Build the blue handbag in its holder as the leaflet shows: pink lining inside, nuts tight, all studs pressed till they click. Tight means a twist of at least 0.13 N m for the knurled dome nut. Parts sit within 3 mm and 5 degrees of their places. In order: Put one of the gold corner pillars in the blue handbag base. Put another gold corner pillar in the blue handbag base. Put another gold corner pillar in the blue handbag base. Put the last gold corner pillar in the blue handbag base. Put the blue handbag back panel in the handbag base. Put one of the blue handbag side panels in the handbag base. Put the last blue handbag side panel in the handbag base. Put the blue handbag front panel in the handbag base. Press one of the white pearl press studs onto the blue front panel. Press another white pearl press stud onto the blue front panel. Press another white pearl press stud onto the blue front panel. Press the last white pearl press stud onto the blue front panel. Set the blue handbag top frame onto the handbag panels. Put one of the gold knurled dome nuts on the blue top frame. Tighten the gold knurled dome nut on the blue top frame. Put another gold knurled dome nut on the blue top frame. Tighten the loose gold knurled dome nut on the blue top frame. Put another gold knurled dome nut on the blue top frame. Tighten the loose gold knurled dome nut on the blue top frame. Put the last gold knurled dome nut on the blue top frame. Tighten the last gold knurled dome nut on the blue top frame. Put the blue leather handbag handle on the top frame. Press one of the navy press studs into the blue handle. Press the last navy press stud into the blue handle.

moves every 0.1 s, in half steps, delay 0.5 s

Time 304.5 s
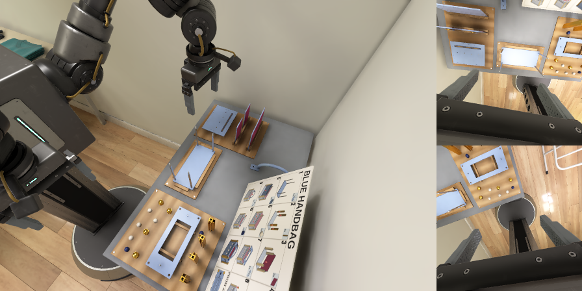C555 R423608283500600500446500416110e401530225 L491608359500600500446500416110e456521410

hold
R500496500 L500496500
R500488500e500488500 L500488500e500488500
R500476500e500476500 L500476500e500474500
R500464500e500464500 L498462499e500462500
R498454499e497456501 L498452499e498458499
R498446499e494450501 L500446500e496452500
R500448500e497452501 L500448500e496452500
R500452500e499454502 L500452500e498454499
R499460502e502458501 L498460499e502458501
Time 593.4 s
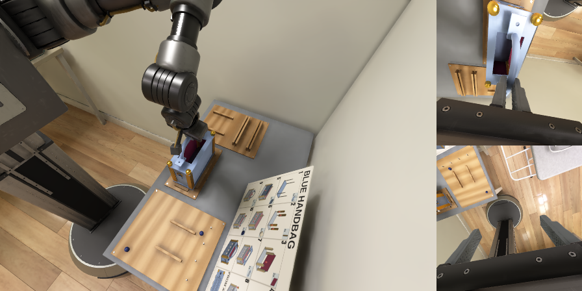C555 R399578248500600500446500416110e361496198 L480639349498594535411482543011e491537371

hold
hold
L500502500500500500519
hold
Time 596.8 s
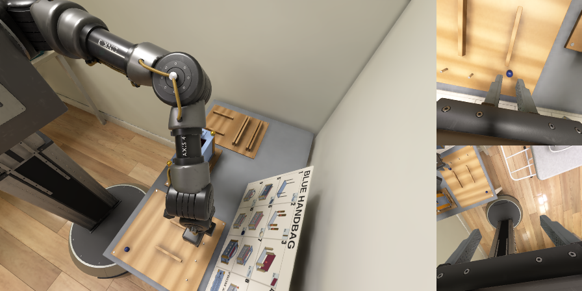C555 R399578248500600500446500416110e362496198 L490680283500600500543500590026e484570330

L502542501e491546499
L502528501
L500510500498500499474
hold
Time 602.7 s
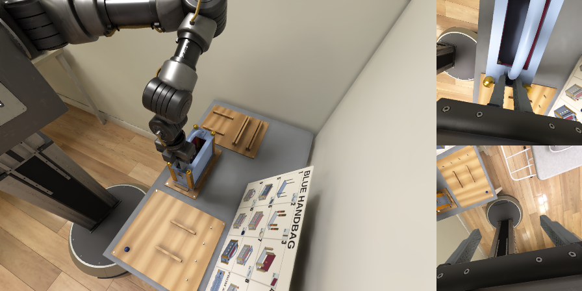C555 R400578248500600500446500416110e361497198 L471654329500600500590500457023e494553376

L483456475
L460448444500498500500
L441468417500484500500
L433502405500458500500e489502369
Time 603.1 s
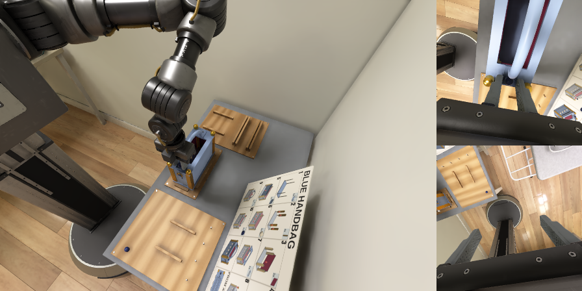C555 R399578248500600500446500416110e361497198 L471653330500600500590500456026e494553376

L431540404500434500500e481532359
L436564404500418500500e475552365
L435574409499412502500
L435576409499410502500
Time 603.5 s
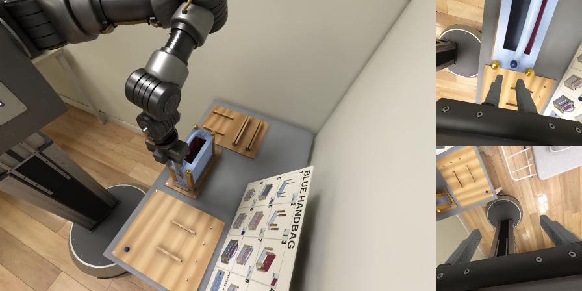C555 R399578248500600500446500416110e361497198 L466645322500600500591500458026e493547371

L433576407500408500500
L434576406500408500500
L435574409498410499500
L441570415498416499500
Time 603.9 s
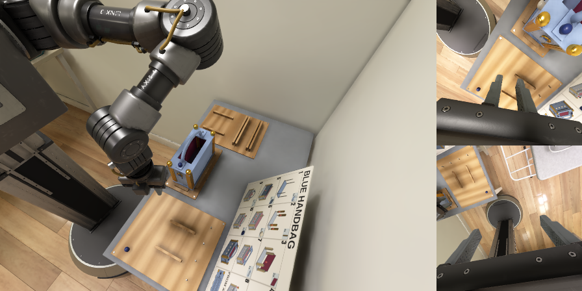C555 R399578248500600500446500416110e362496198 L451655301500600500599500511026e488556338

L453556432498432499500
L468540453498452499500
L483522475498472499500
L493510488
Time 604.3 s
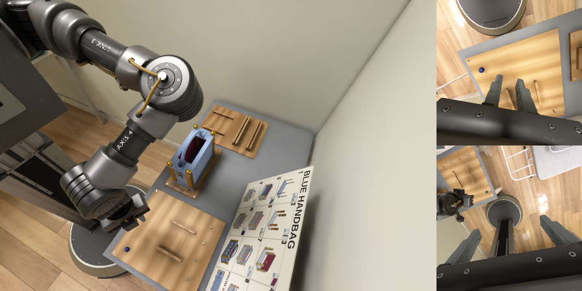C555 R399578248500600500446500416110e362496198 L439669284499600501578500562026e480568322

L499502497
hold
hold
hold
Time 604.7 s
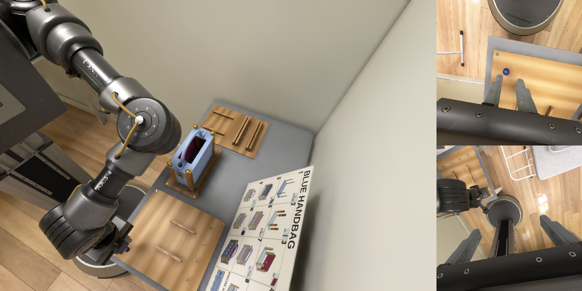C555 R399578248500600500446500416110e362496198 L430679272500600500545500589026e469582310

hold
L500516500
L501534498
L501544498
L501542498
L500526500
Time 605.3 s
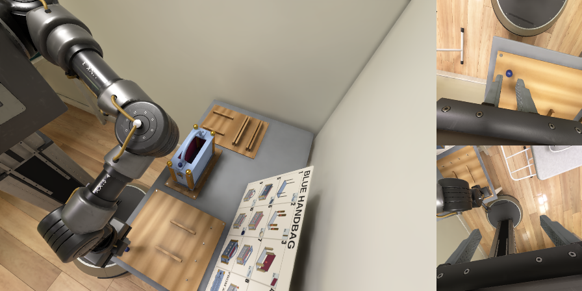C555 R399578248500600500446500416110e362496198 L430680271500600500543500590026e467583309

L499510502500500500474
L500500500
hold
hold
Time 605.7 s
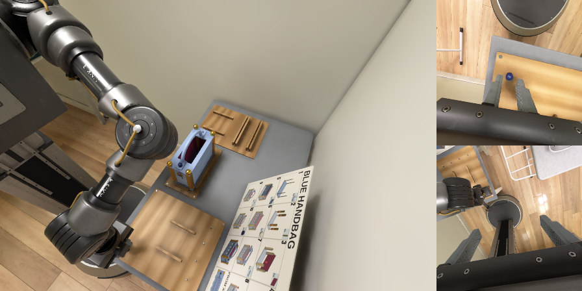C555 R399578248500600500446500416110e362496198 L430685271500600500543500590026e466587310

hold
hold
L500496500
L501480503
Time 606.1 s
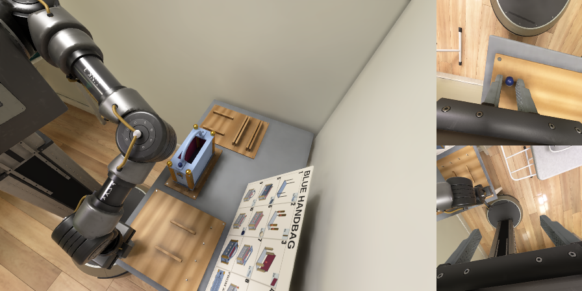C555 R399578248500600500446500416110e362496198 L430689271500600500543500590015e465589310

L505460508500496500500e517468504
L521442535500480500500e537458524
L539434565500462500500
L556430591500450500500
L561430601502444501500e573434587
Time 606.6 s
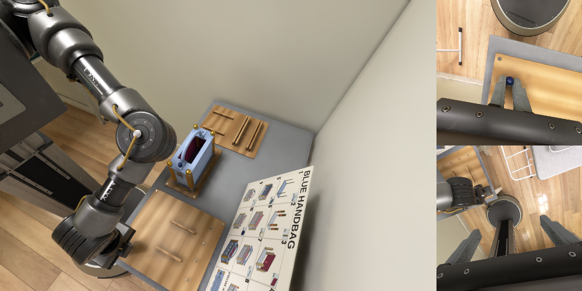C555 R399578248500600500446500416110e362496198 L430689270500600500543500590014e465589310

L564428605502442501500e568422594
L562426604502440501500e562422604
L562428604502440501500
L564428605502440501500
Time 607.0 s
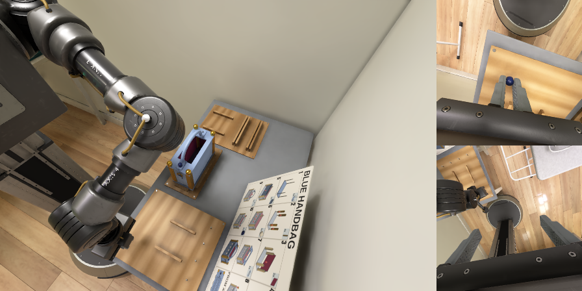C555 R399578247500600500446500416110e362496198 L434678277500600499531500595014e472582315

Re500500500 L561430605502442501500e532428628
L564428605502442501500e520410629
L562428604502442501500e507416637
L560426603502442501500e494432646
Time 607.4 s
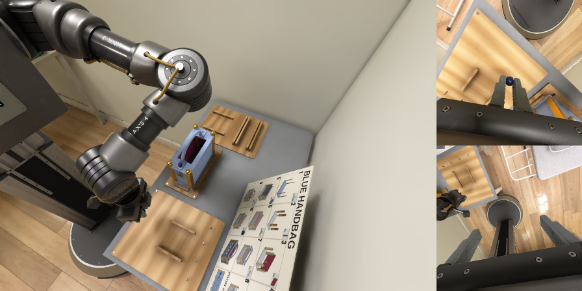C555 R399578248500600500446500416110e362497198 L446664297500600499493501600014e486569334

L560426603502442501500
L564430605502442501500
L564446605502448501500
L564468605500456500500
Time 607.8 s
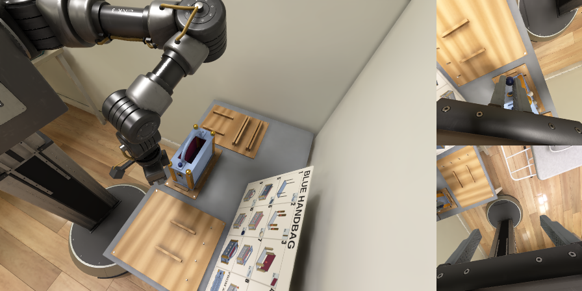C555 R400578248500600500446500416110e361497198 L460647320500600499449501586014e493550367

L562502604500470500500e453518617
L561532601503484499500
L556558591503494499500
L547570575501498498500
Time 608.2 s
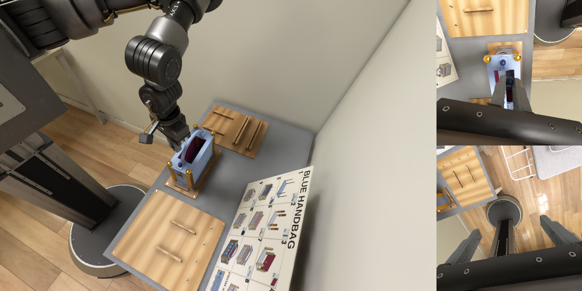C555 R399578248500600500446500416110e362497198 L471634338500600499422500563014e490542391

L526566541
L508554510
L497532493
hold
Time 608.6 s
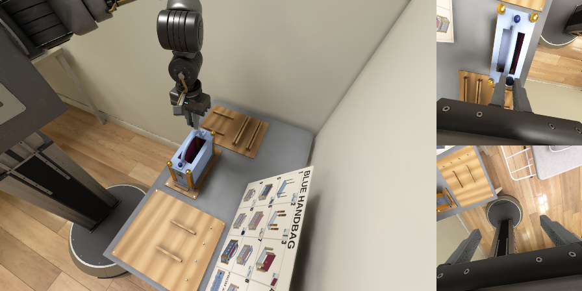C555 R399578248500600500446500416110e362496198 L485635361499600500410500544014e480547420

hold
hold
hold
hold
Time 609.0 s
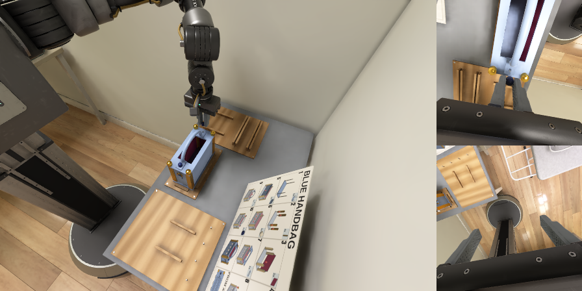C555 R400578248500600500446500416110e362496198 L489646369500600500410500543014e479553422

L501516498
L501530498
L500530500
L499522502
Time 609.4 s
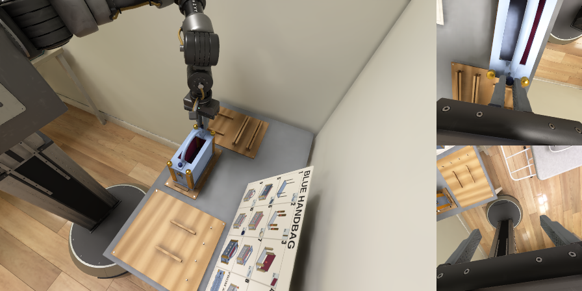C555 R399578248500600500446500416110e362496198 L489648368500600500410500543014e479553422

L498518499
L498514499
L500510500
hold
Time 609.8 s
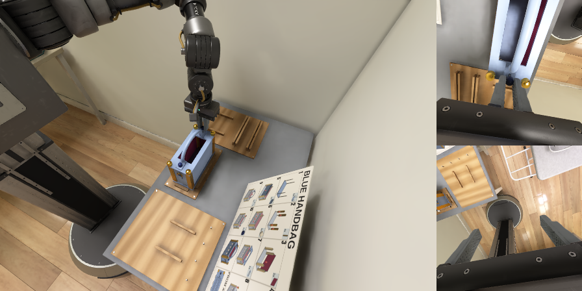C555 R399578248500600500446500416110e362496198 L489651368500600500410500543014e480555421

hold
hold
L499502502
L499496502
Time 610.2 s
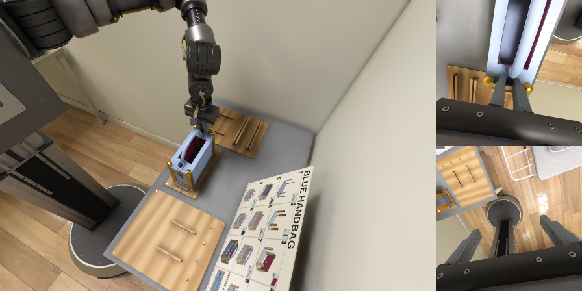C555 R399578248500600500446500416110e362496198 L489654368500600500410500543014e480556420

hold
hold
L500496500
hold
hold
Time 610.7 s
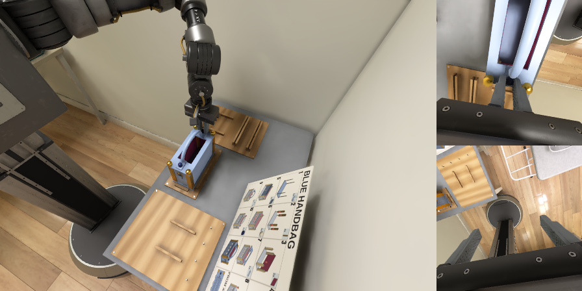C555 R399578248500600500446500416110e362496198 L489654368500600500410500543014e480556420

L500496500500500500515
L500496500500500500510
hold
hold
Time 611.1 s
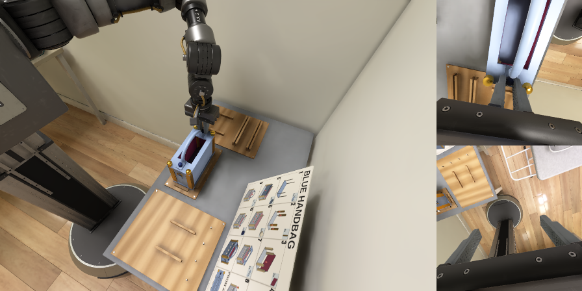C555 R399578248500600500446500416110e362496198 L489654368500600500410500543014e480556420

L499490502
L502472504
L505448510500500500511
L509426520
L514412530500500500530
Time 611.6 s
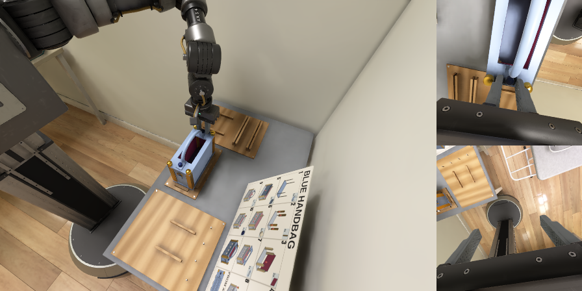C555 R399578248500600500446500416110e362496198 L489654368500600500410500543024e480556421

L520408543
L521420545502500501521e470474535
L517442537e478472524
L512464522e487476513
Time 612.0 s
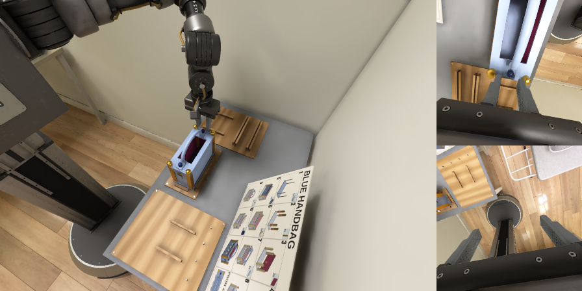C555 R400578248500600500446500416110e362496198 L490644370500600500410500543035e477553425

L505484510e494486506
Le499492502
hold
hold
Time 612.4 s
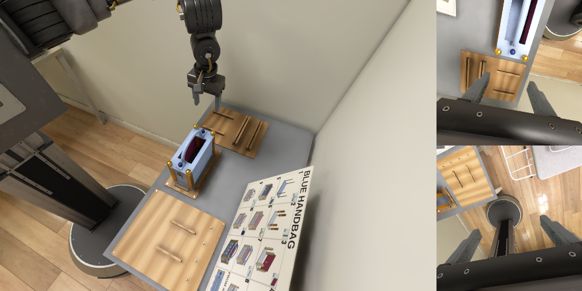C555 R399578248500600500446500416110e362496198 L494628378500600499410500543070e471548432

hold
hold
hold
hold
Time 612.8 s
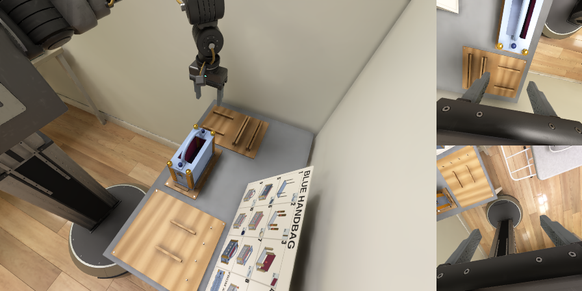C555 R399578248500600500446500416110e362496198 L494626379500600500410500543070e470546432

hold
hold
hold
hold
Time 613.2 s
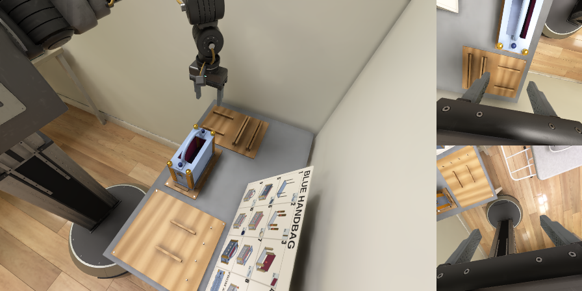C555 R399578248500600500446500416110e362496198 L494626379500600500410500543070e470546432

hold
hold
hold
hold
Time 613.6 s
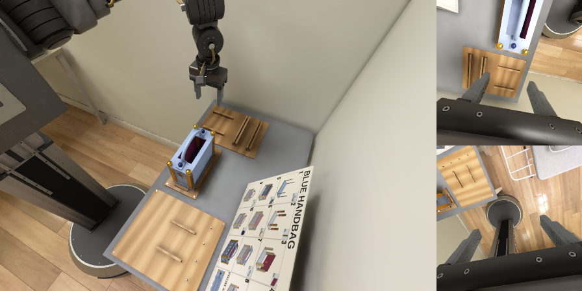C555 R399578248500600500446500416110e362496198 L494626379500600500410500543070e470546432

done
